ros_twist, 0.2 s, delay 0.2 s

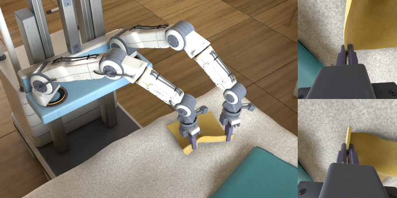R 747 183 51, 5 15 -99, -100 5 -4, 3. L 799 322 51, -1 -2 -100, -96 27 0, 3. Camera 1542 -550 1322, -61 41 -68, 58 81 -4

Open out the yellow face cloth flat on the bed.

right_twist: {linear: {x: 0.000, y: 0.000, z: 0.000}, angular: {x: 0.00, y: 0.00, z: 0.00}}
right_gripper: {position: 0.000}
left_twist: {linear: {x: 0.000, y: 0.000, z: 0.000}, angular: {x: 0.00, y: 0.00, z: 0.00}}
left_gripper: {position: 0.000}
